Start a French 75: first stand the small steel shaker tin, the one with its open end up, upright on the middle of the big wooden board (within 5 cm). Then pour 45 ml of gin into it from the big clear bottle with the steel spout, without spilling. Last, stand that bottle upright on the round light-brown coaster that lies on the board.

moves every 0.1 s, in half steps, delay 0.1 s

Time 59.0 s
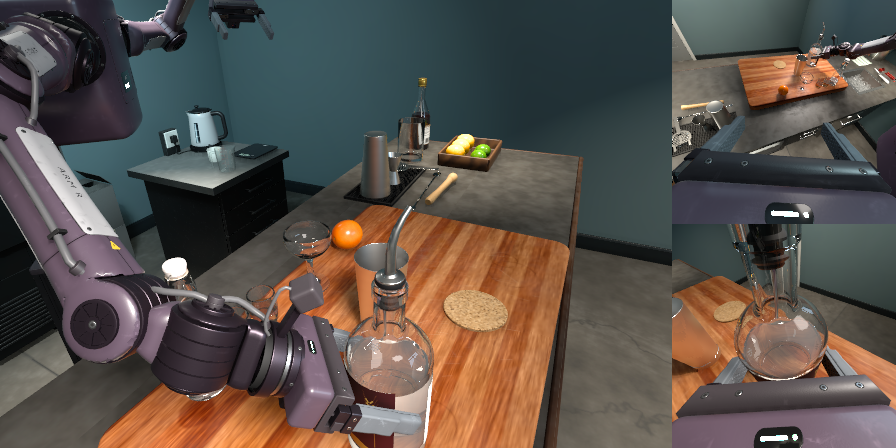C528 R514591326584550521524500403092e408512354 L446512522543558431418493443110e364511608

R495484504
R493472505500498500500
R491456503499496498500
R484442504499492496500
R474438503499486496500
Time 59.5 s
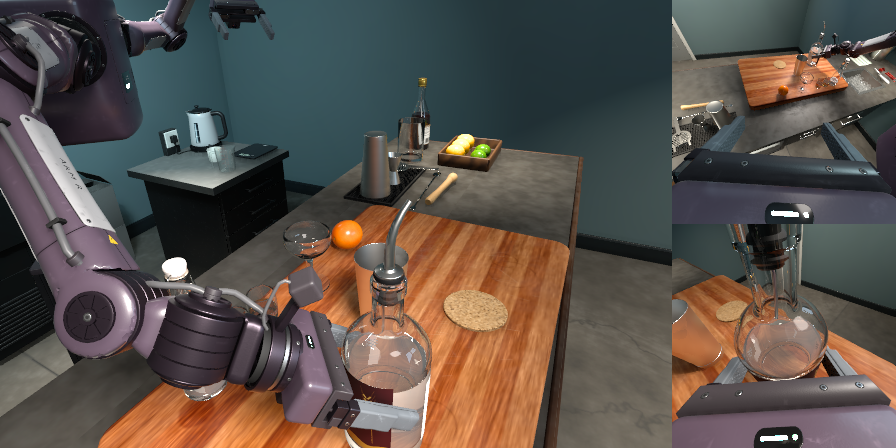C528 R513588326583551522525500403092e409507355 L447512521543558431418493443110e363511608

R467442502501482496500
R463448498501478497500
R461460499499478498500
R466468500499482496500
R475476501499486496500
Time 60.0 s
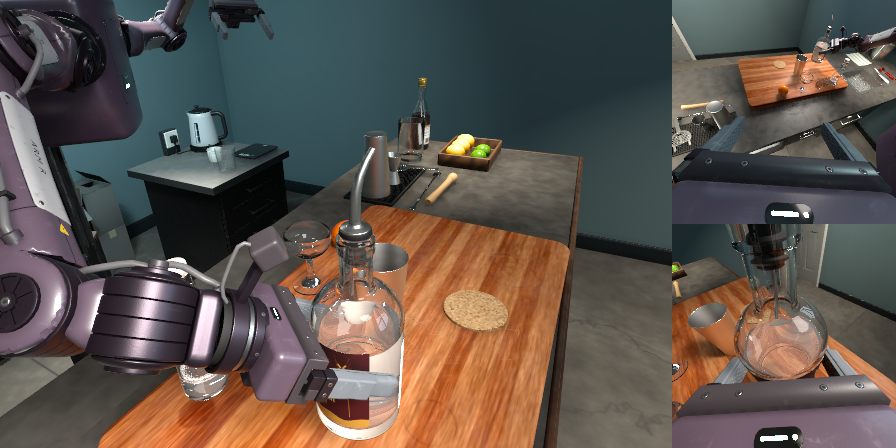C528 R505577325578551536542500409092e410504355 L446512522543558431418493443110e363511608

R482480502499490498500
R489484504
hold
hold
R494490502
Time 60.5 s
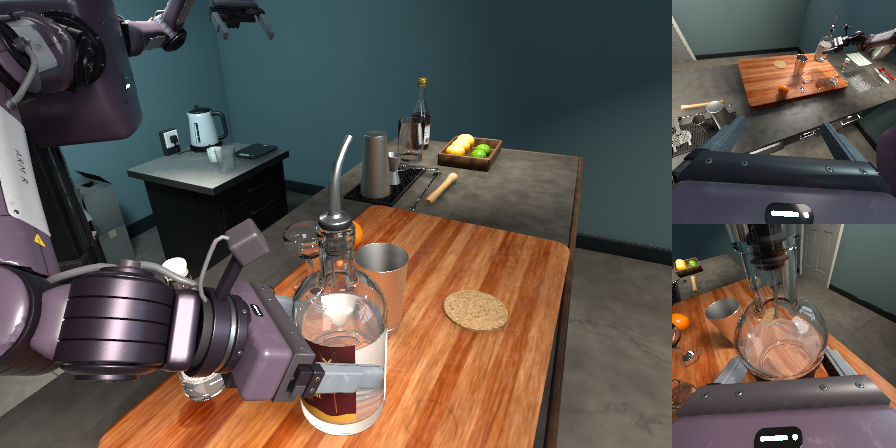C528 R501575325575551542549500413092e408507355 L447512522543558431418493443110e363511608

hold
R494490502497500497500
R494490502489500500500
R494492502482500502500
R494494500474500503500
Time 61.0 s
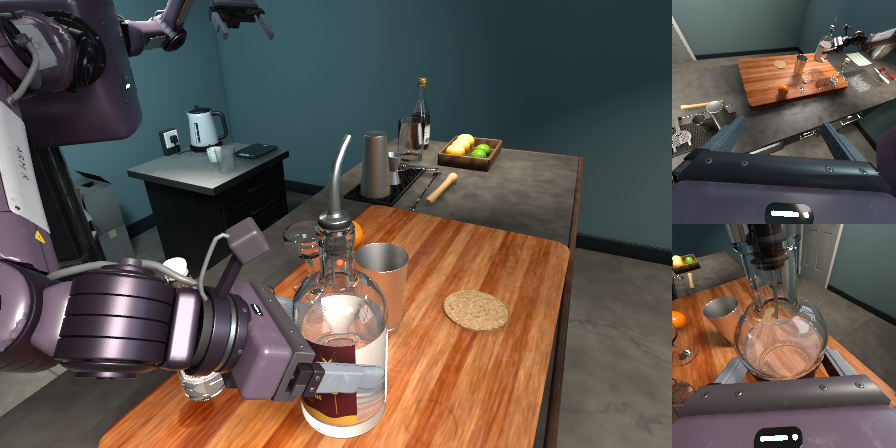C528 R501575325575553540548497413092e409504355 L447512521543558431418493443110e363511608

R493496498464500507500
R492494496457500509500
R492494496453500511500e547426553
R492496495450500510500
R492496495450498510500
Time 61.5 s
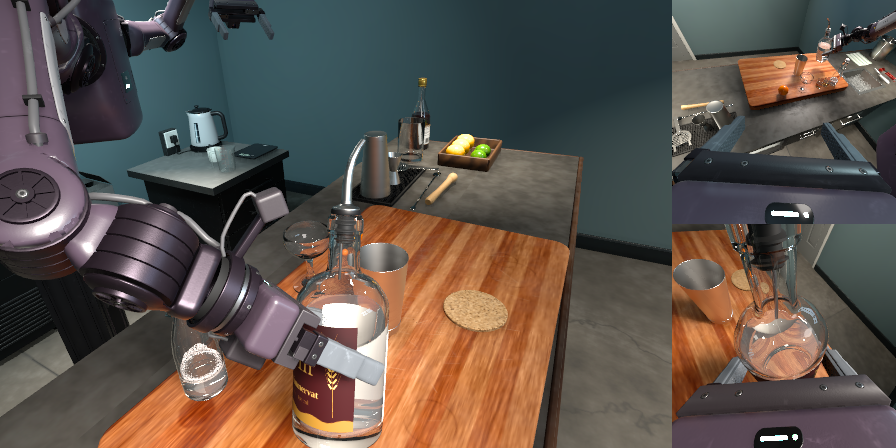C528 R501577323570569517550469419092e421484366 L447512522543558431418493443110e363511608

R491494493451498511500
R493494492450500510500
R494494494450500510500e546480568
R492492495450500510500e542488568
R491490493450500510500e542496568
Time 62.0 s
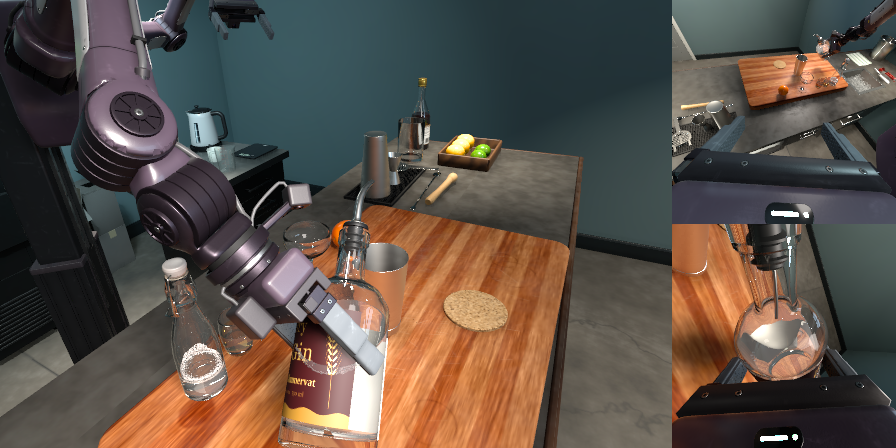C528 R500578321561576477556439444092e437473389 L447512522543558431418493443110e363511608

R491484493450502510500e540504570
R493474492450502510500e537506572
R494460496450500510500e531506574
R496444499448500510500e526506578
R496426506448500510500e520504584
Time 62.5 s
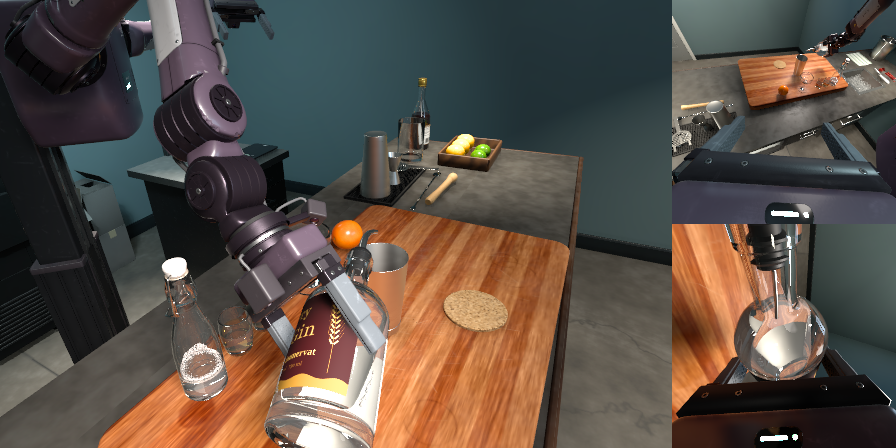C528 R500575319554565447563427474092e445473406 L447512522543558431418493443110e363511608

R496412512450500508500e514504586
R498404518450502508500e507506585
R500408523452502509500e503510580
R502420523460500506500e503516567
R499434520468500505500e505526562
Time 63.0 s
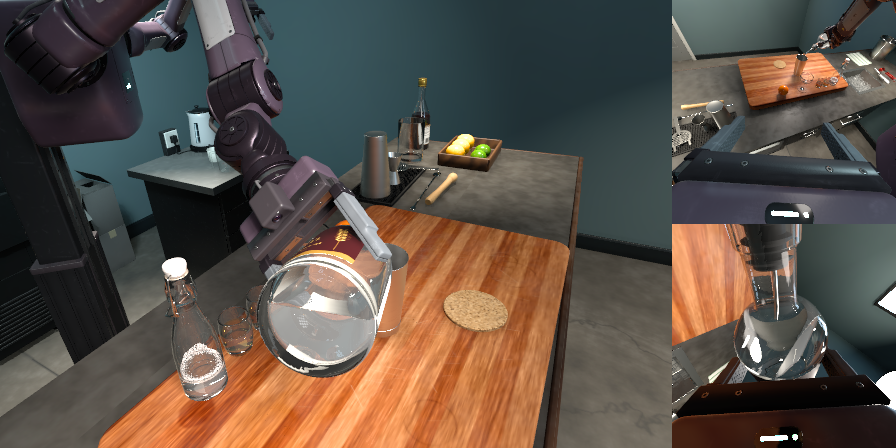C528 R501555323548539421571430508092e448473429 L446512522543558431418493443110e363511608

R497452516476500504500e505528554
R498466511484500502500e505526537
R496480506
hold
R494490500497502499500
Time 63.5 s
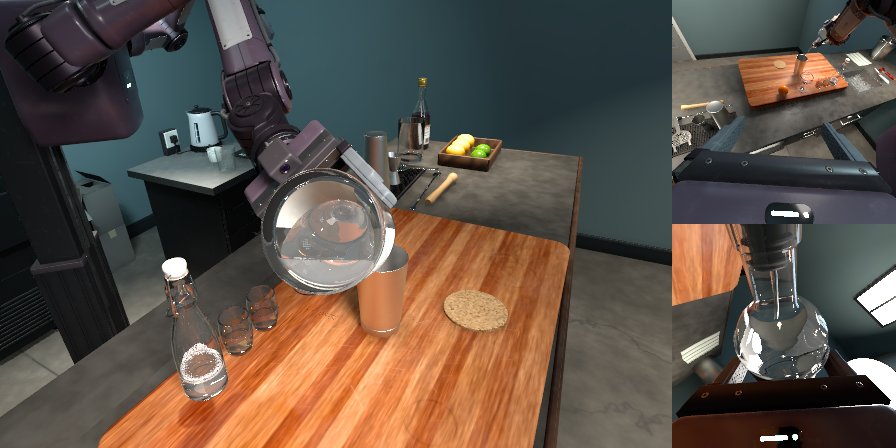C528 R502545326547526415574436521092e449478441 L447512522543558431418493443110e364511608

hold
R495490504497500499500
hold
hold
hold
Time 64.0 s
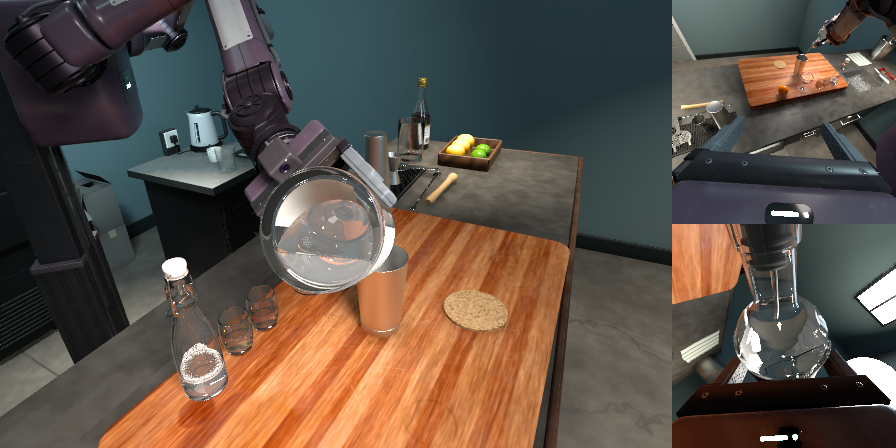C528 R502545326546525415574436521092e449479441 L447512522543558431418493443110e363511608

hold
hold
hold
R495492504
hold
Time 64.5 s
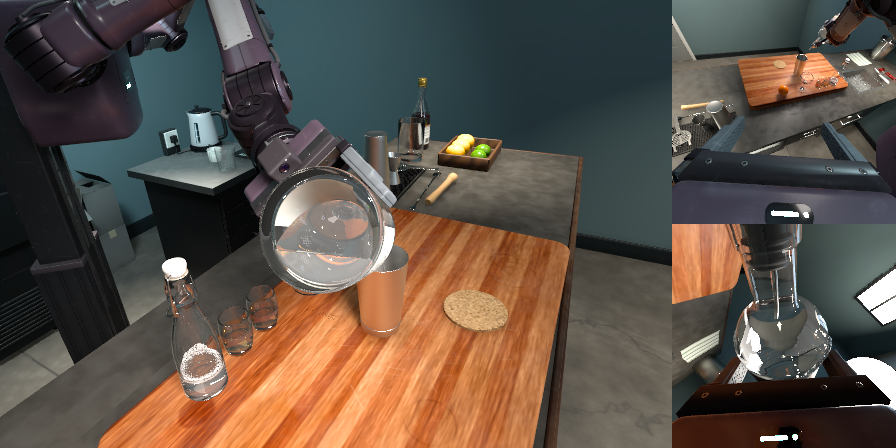C528 R502545326546525415574436521092e449479441 L447512522543558431418493443110e363511608

hold
hold
hold
hold
hold
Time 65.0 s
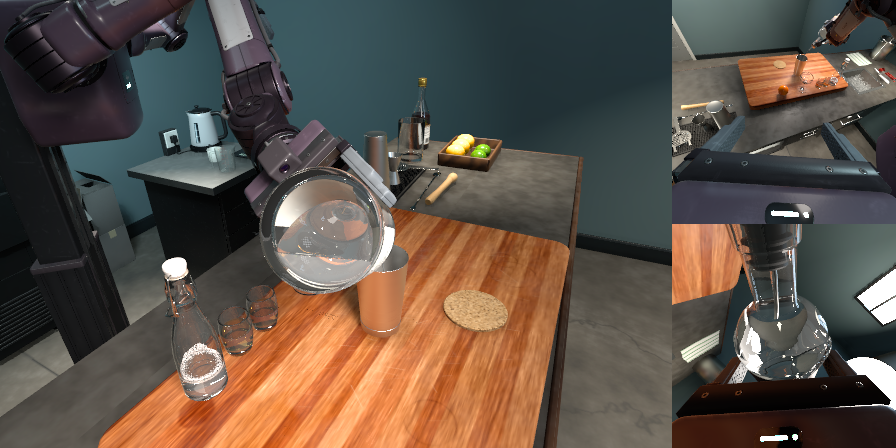C528 R502545326546525415574436521092e449479441 L447512522543558431418493443110e363511608

hold
hold
hold
hold
hold
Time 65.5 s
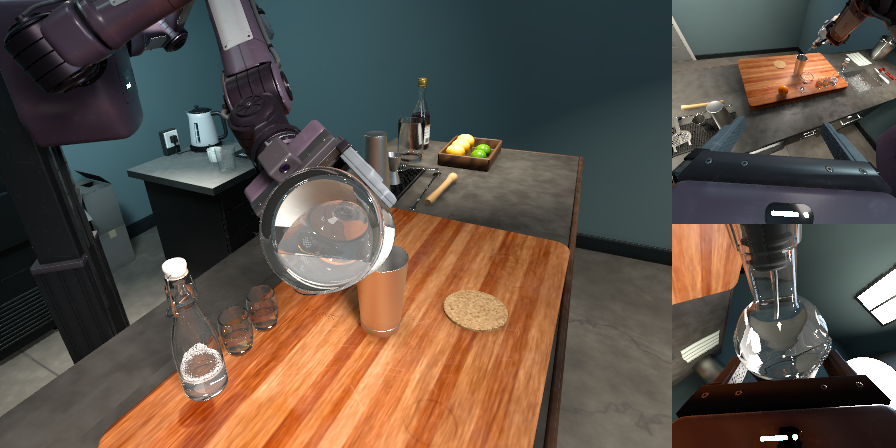C528 R502545326546525415574436521092e449479441 L447512522543558431418493443110e363511608

hold
hold
hold
hold
hold
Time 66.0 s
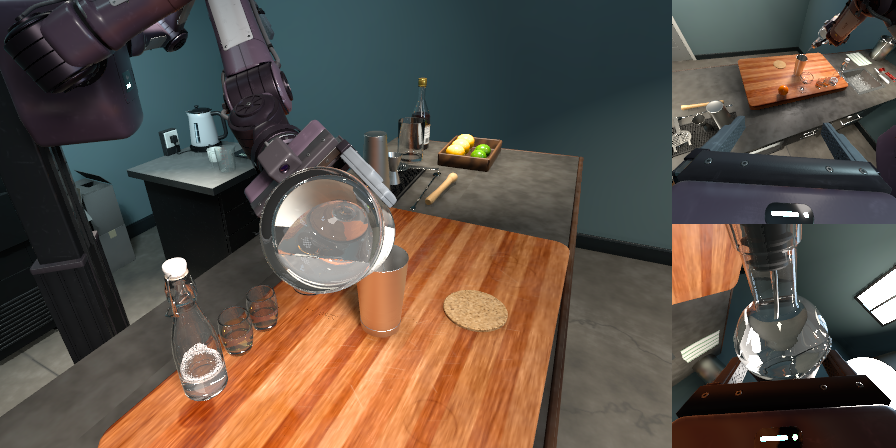C528 R502545326546525415574436521092e449479441 L447512522543558431418493443110e363511608

hold
hold
hold
hold
hold
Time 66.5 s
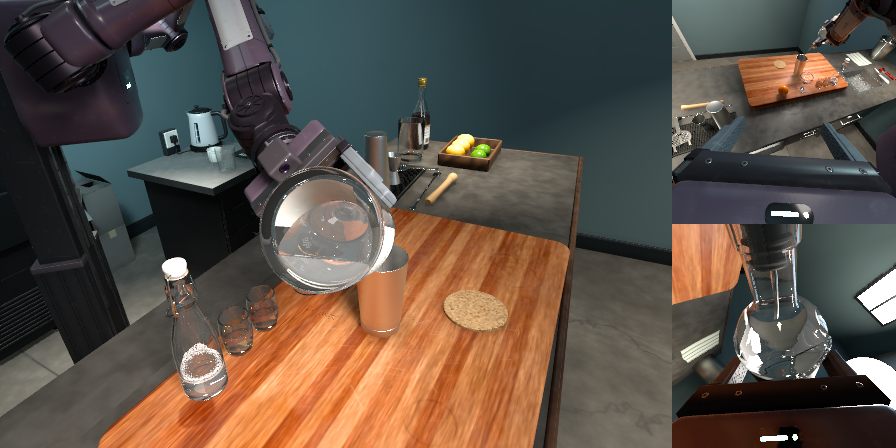C528 R502545326546525415574436521092e449479441 L447512522543558431418493443110e363511608

hold
hold
hold
R494492502
R495502498503500497500
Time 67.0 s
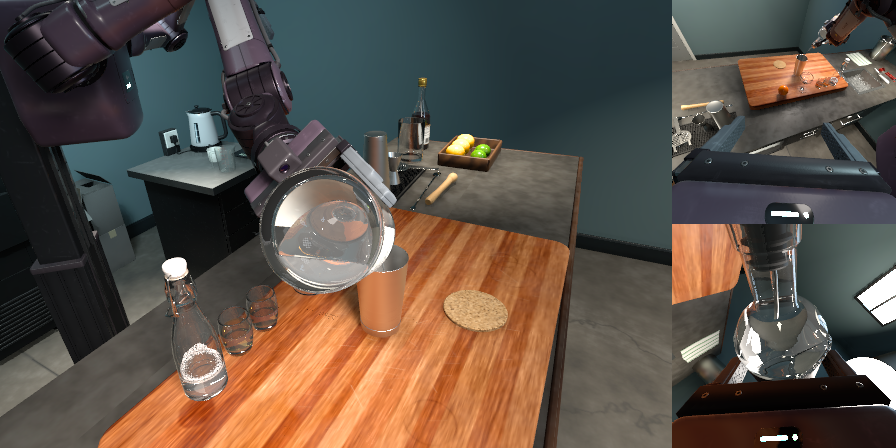C528 R502545326546525415574436521092e449479441 L447512522543558431418493443110e363511608

R493514492511500496500
R489534483523500494500
R489550476533500492500e503486437
R489564476539500490500e502486423
R491568480543500489500e501496421
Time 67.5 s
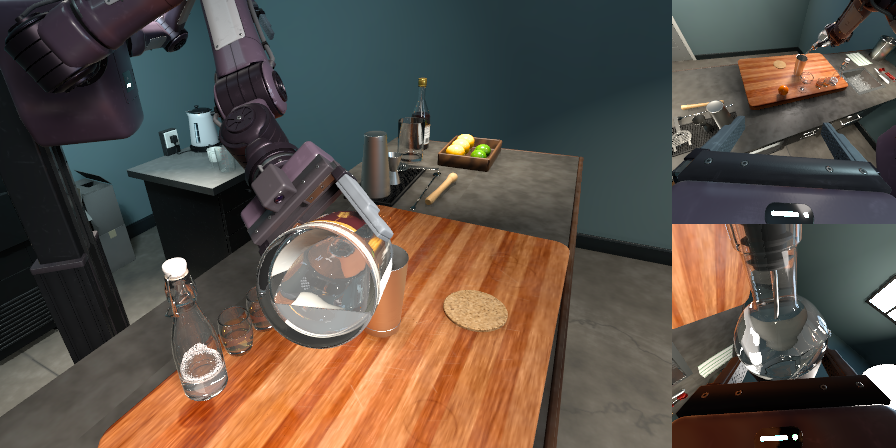C528 R501554322547538421571430509092e450476432 L447512522543558431418493443110e363511608

R491570488543500489500e499502422
R492566496543500489500e495506421
R496552506543500489500e490504425
R496534508543500489500e485500429
R496514512543498489500e479496431
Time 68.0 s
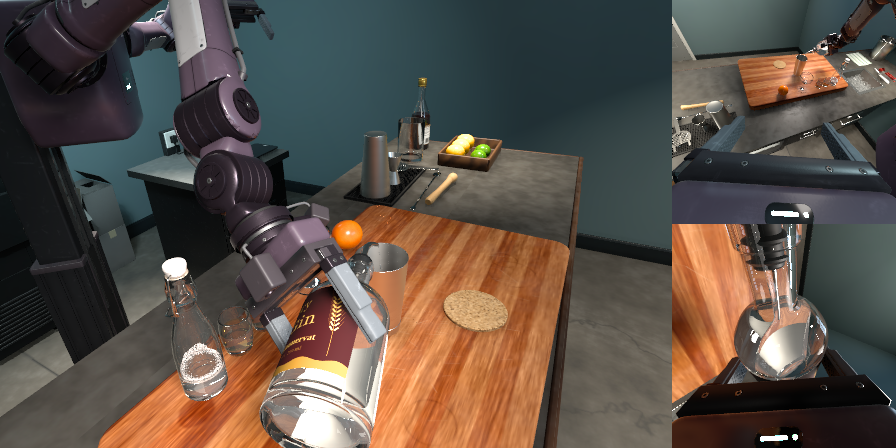C528 R500576318553565446563427474092e447476406 L447512522543558431418493443110e363511608

R496500512541500489500e474494435
R498490511539500490500
R498488511535500491500
R497488510525500493500
R497488510515500495500
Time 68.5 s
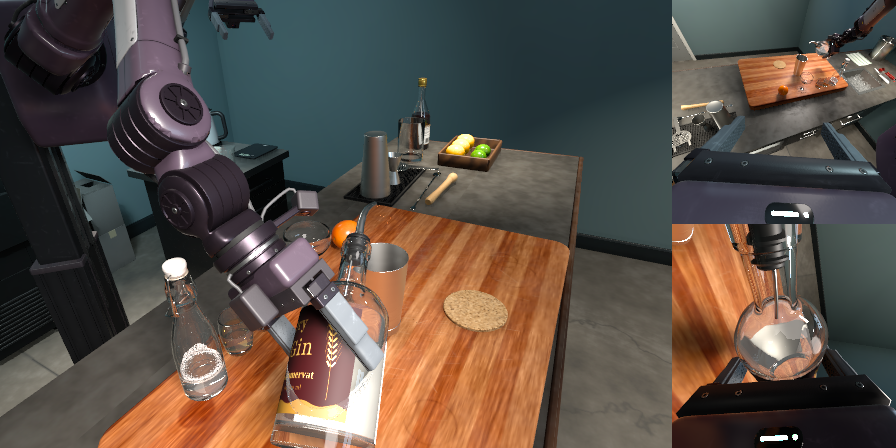C528 R500578320559576471557436449092e440474392 L446512522543558431418493443110e363511608

hold
R498490505501500497500
hold
hold
hold
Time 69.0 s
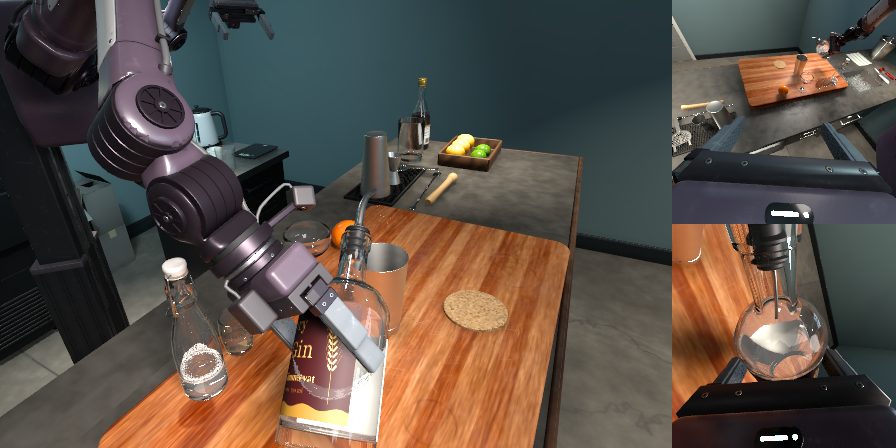C528 R500578321561576478556439443092e438474389 L447512522543558431418493443110e363511608

hold
R498488505499502498500
R502486506502506495500
R512484509505512490500
R516484509506518487500
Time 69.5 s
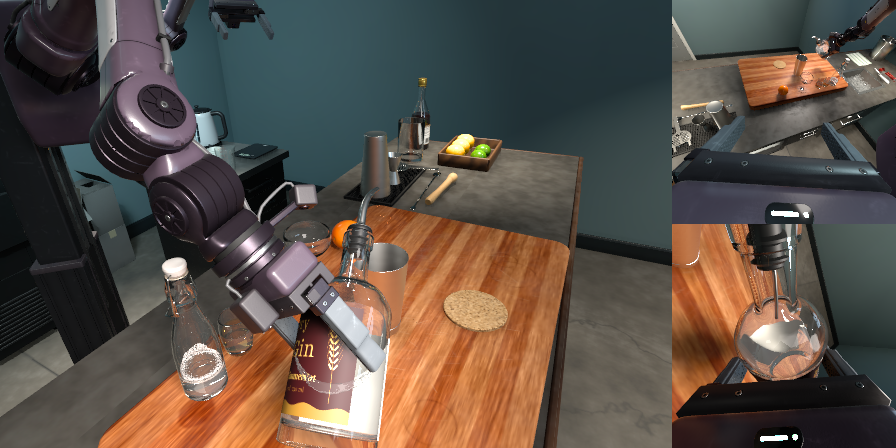C528 R501578321561576477553439441092e438474389 L447512522543558431418493443110e363511608

R524482513509524484500
R529480515512530481500e493492498
R534478517513532478500e492492496
R537476519515534476500e495494498
R538476518515536476500e499498498
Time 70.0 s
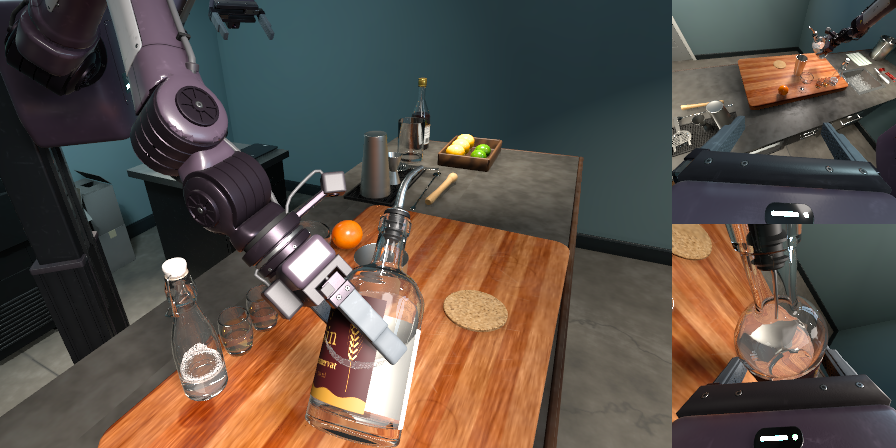C528 R509575323566568469527440424092e436471389 L447512522543558431418493443110e363511608

R537476519515536476500e503502501
R536476517515536476500e514506514
R536476517515536476500e528512530
R537476519515536476500e536516540
R535478519515536476500e534518541
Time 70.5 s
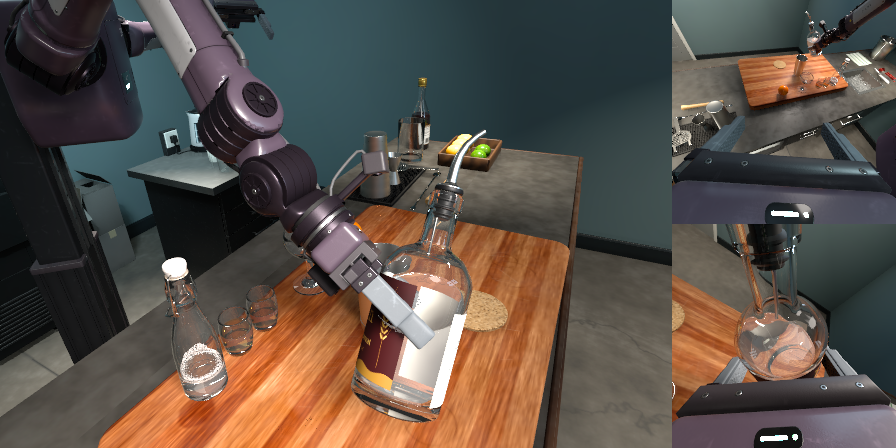C528 R521572327567559455484452414092e438471392 L447512522543558431418493443110e363511608

R534480524515534476500e534520547
R534480530513534478500e541526566
R537480542513532478500e545532588
R539480554511530479500e542540593
R541484566510528481500e535544590
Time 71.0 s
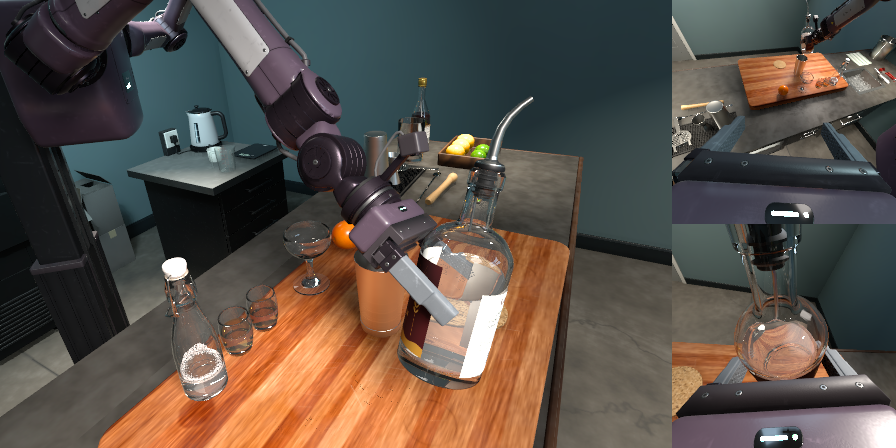C528 R534569335561552440444474421092e450479414 L447512521543558431418493443110e363511608

R543486576510526481500e526546584
R540486581510526481500e522548577
R537490584509524484500e516550573
R533496586508520487500e513556570
R528506583506516487500e505560566
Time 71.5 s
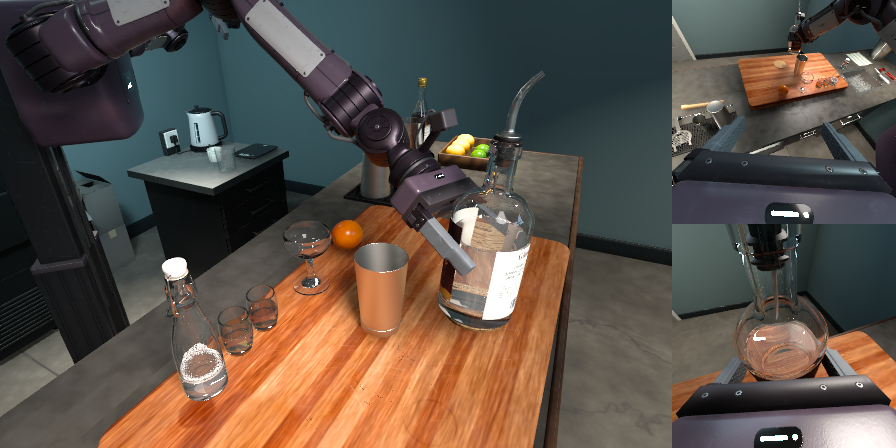C528 R548568356553550431424492436092e455490435 L447512522543558431418493443110e363511608

R521518575503512490500e502562552
R512528564502508493500e500562542
R504536547501504496500e499560532
R500538536e500560523
R497534520e499556515
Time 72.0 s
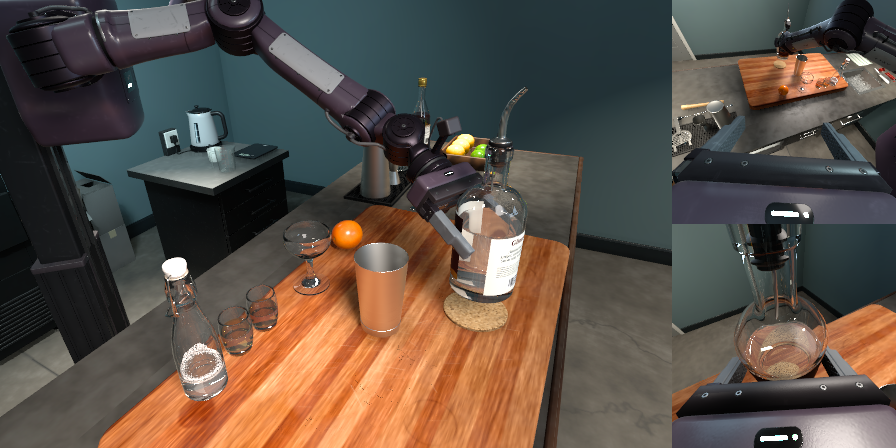C528 R554576373550550429418499443092e455502445 L447512522543558431418493443110e363511608

R495524510e499544509
R493516505499500498500e499532504
R494508502e500524500
R494498500e502520495 Le510504498
hold
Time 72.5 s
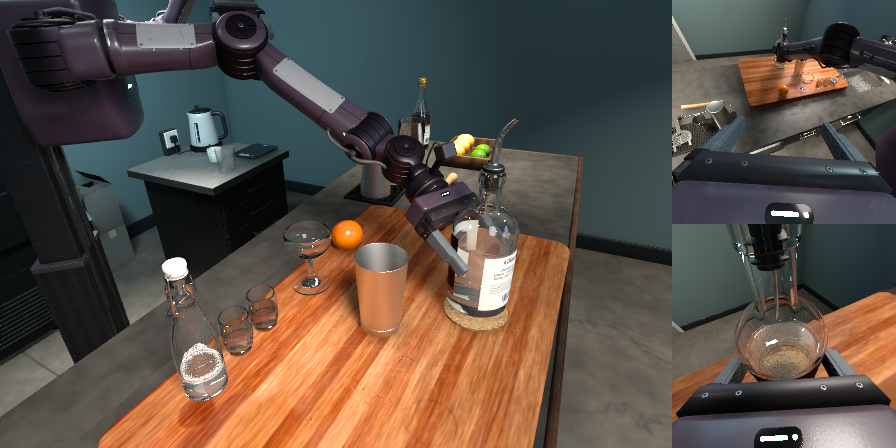C528 R554586376550550429418499443092e455512448 L447512522543558431418493443110e363511608

hold
hold
hold
hold
R494490500
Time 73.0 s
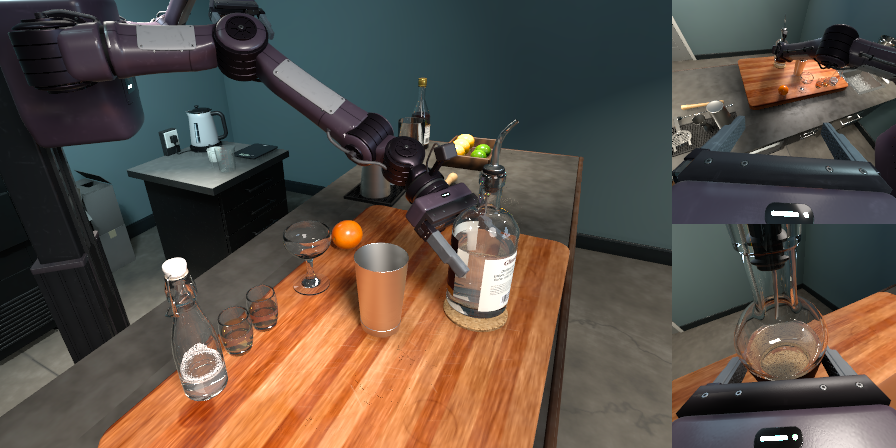C528 R554585376550550429418499443092e455512448 L447512522543558431418493443110e364511608

hold
hold
hold
R494492502
R494496502
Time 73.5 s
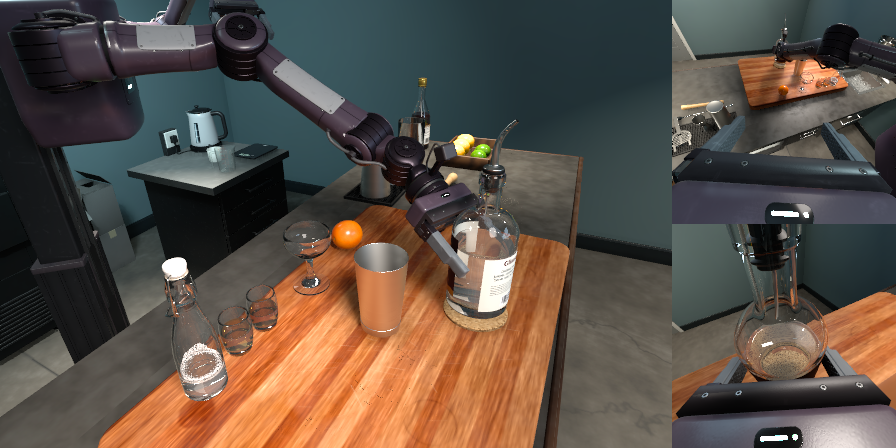C528 R554585376550550429418500443092e455512448 L447512522543558431418493443110e364511608

R494502502
R494502502e498522501
R494502502e498522501
R494502502e499522498
R492504501e499522498
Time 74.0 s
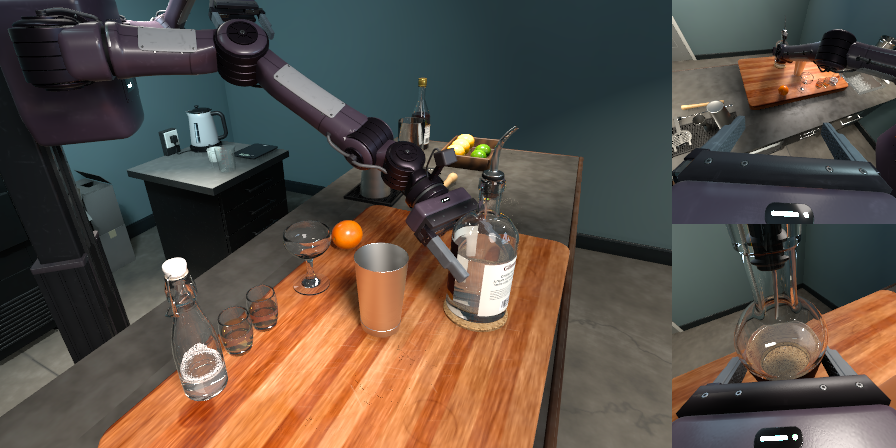C528 R554588376550550429418500442092e454515448 L447512522543558431418493443110e363511608

R494500502e501518496
R495500504e501518496
R495504504e499518496
R495506504e499516496
R494492502e501500497
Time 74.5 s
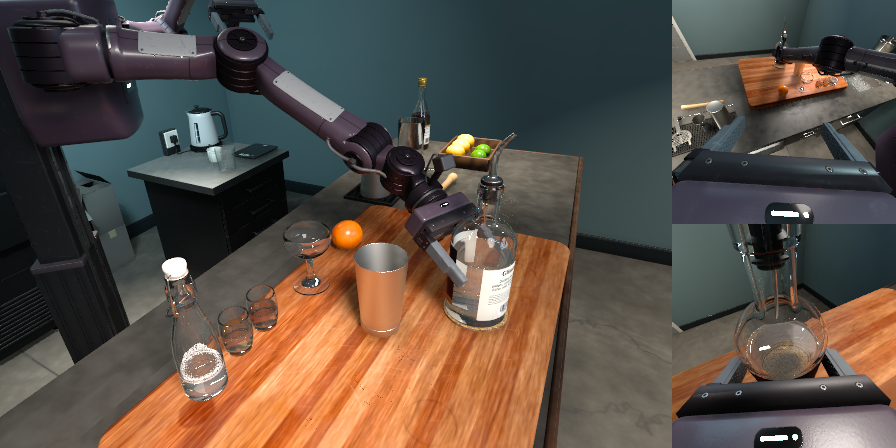C528 R554589375550549429418500443092e454518449 L446512522543558431418493443110e363511608

hold
R496494501
hold
hold
hold
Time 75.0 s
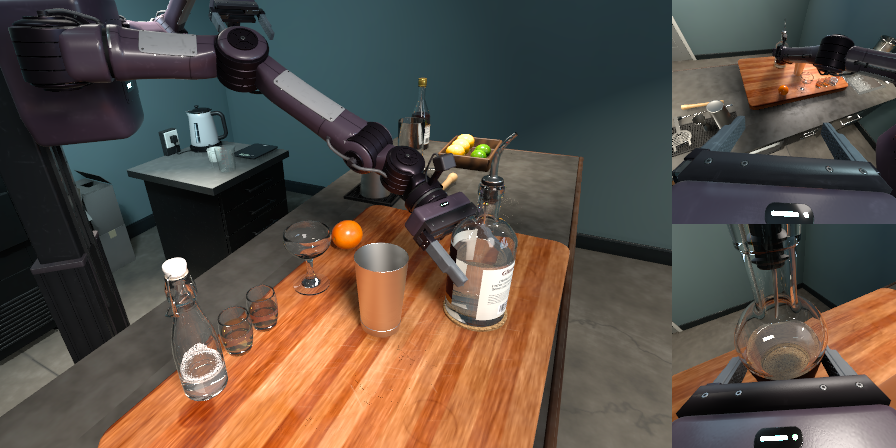C528 R554589376550550429418500443092e454518449 L446512522543558431418493443110e363511608

R494492502
hold
hold
hold
R496496499500500500518
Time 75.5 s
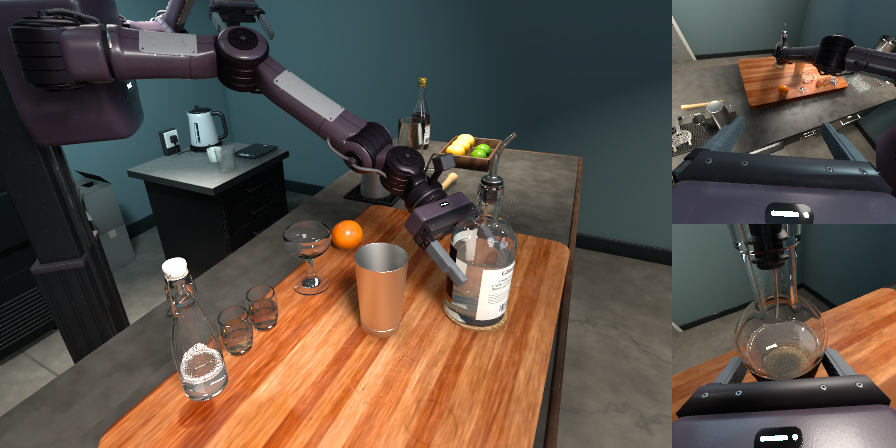C528 R554589376550550429418500443092e454517449 L447512522543558431418493443110e363511608

hold
hold
hold
hold
R494502502
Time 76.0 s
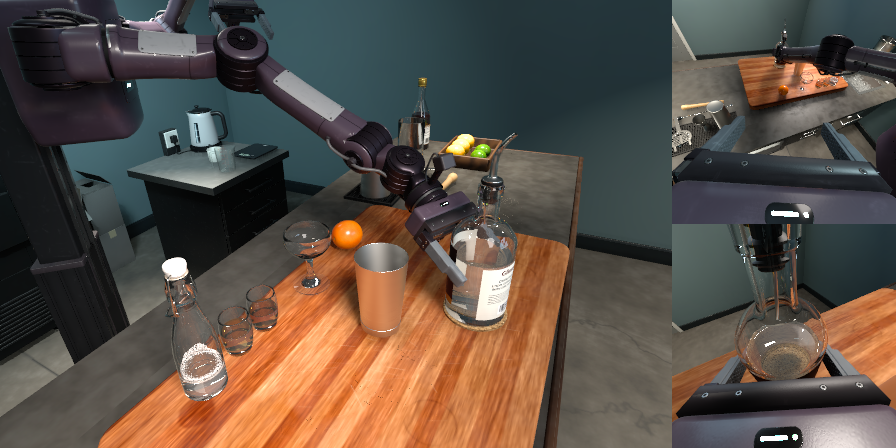C528 R554589375550549429418500443104e454517449 L446512522543558431418493443110e363511608

hold
Re497522503
Re493532509
Re494532506
Re493534505
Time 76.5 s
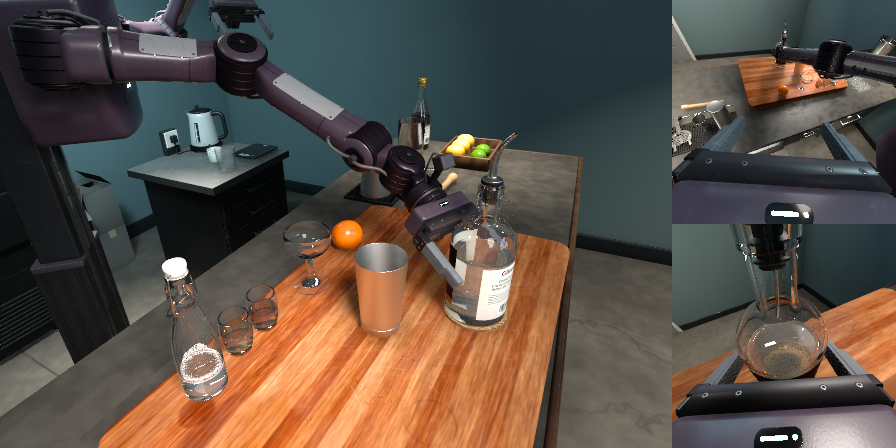C528 R554589376550549429418499443110e453521450 L446512522543558431418493443110e363511608

Re491538503
Re492538496
Re495530493
Re496534489
Re495534487
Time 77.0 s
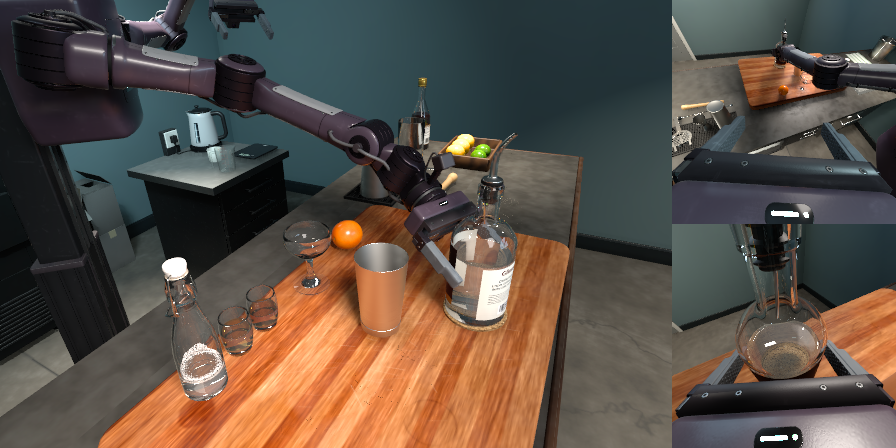C528 R554589376550549429418499443110e451529452 L446512522543558431418493443110e363511608

Re496530484
R497498497e498530482
Re497528480
Re498526477
Re499524473
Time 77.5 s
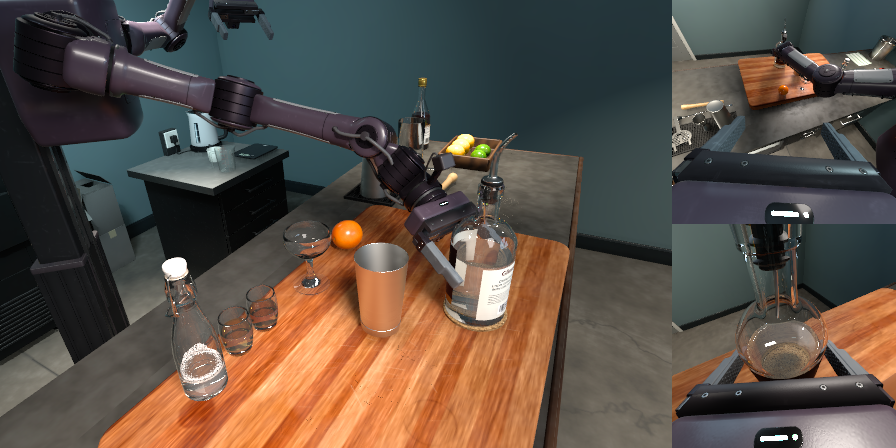C528 R554589376550550429418500443110e448540449 L446512522543558431418493443110e363511608

Re498524471
Re500522470
Re500520470
Re500516470
Re501514468
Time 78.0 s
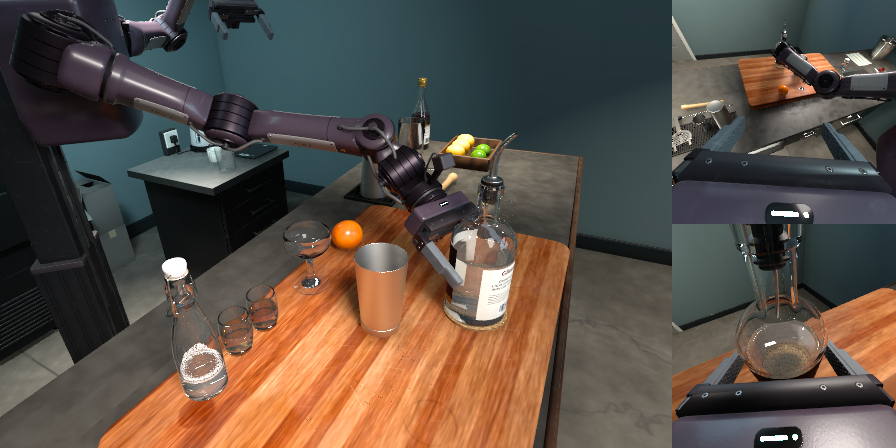C528 R554589376550549429418500443110e446546444 L446512522543558431418493443110e363511608

Re501512468
R494498502e500510477
R489492506e500508494
R485486516
R478478527
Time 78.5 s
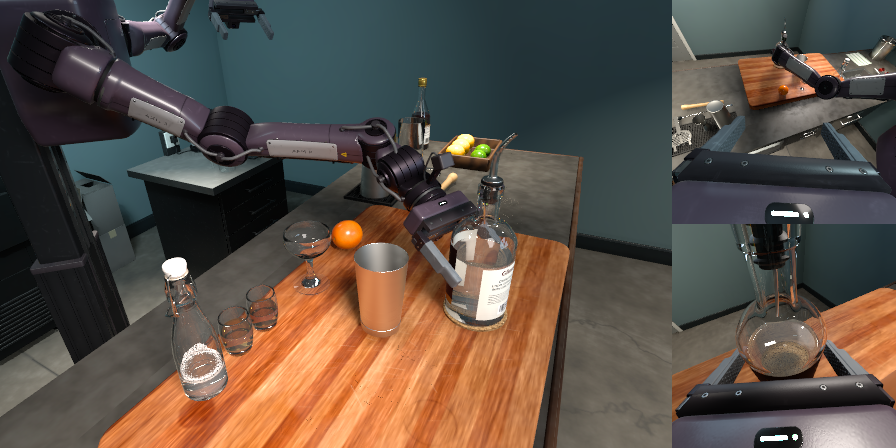C528 R553589376549550429418499443110e445551439 L446512522543558431418493443110e363511608

R471472536
R464466543
R464458547
R465450545
R469444537e490500520
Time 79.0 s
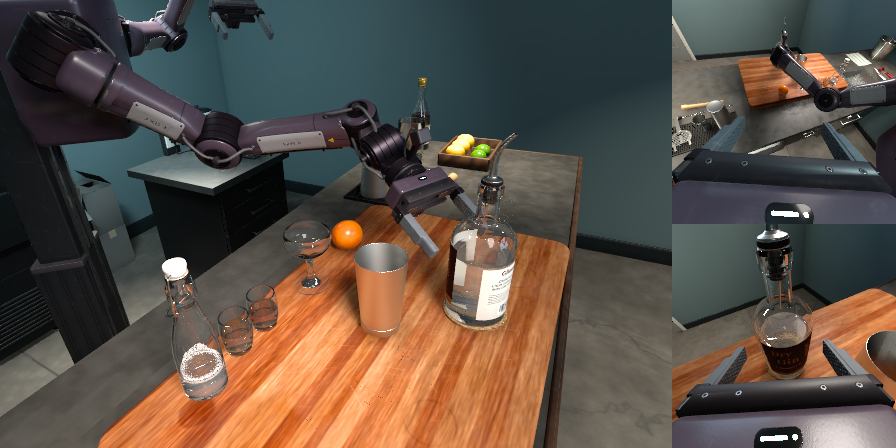C528 R546581387550550429418500442110e438556449 L446512522543558431418493443110e363511608

R474448529e498498511
R483456519
R489466510
R492478503
R496490499
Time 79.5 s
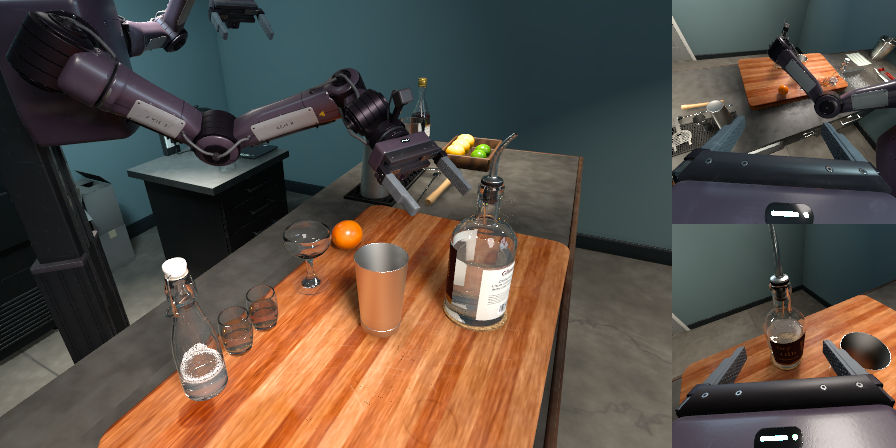C528 R540568395550550429418500442110e436555455 L446512522543558431418493443110e364511608

hold
hold
hold
hold
R499500496
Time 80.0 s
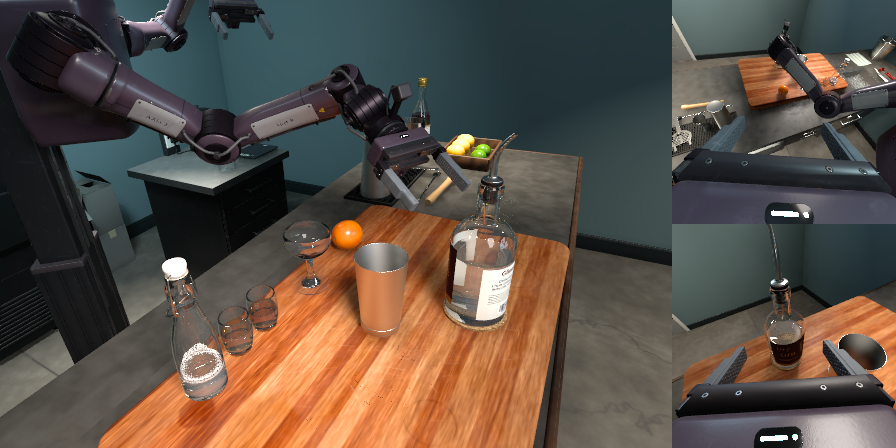C528 R540567395550550429418499443110e436555455 L446512522543558431418493443110e363511608

R501502496
R501502496
hold
hold
hold
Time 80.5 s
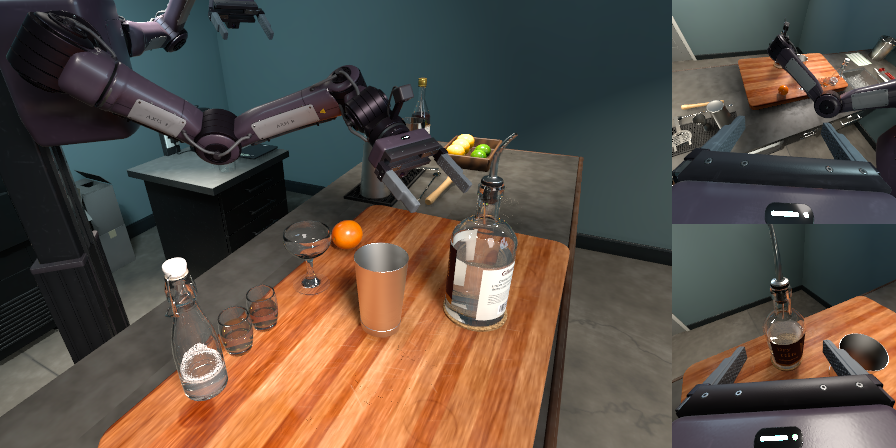C528 R540567395550549429418499443110e436555455 L446512522543558431418493443110e363511608

hold
hold
hold
hold
hold
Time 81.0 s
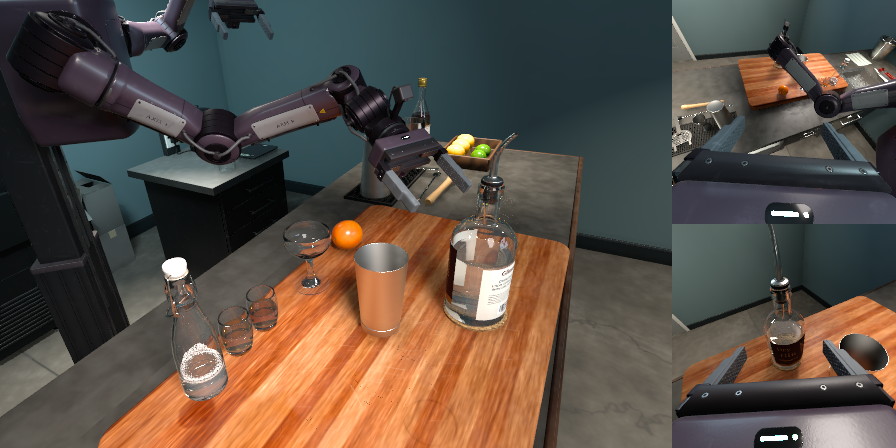C528 R540567395550549429418499443110e436555454 L446512522543558431418493443110e363511608

hold
hold
hold
hold
hold
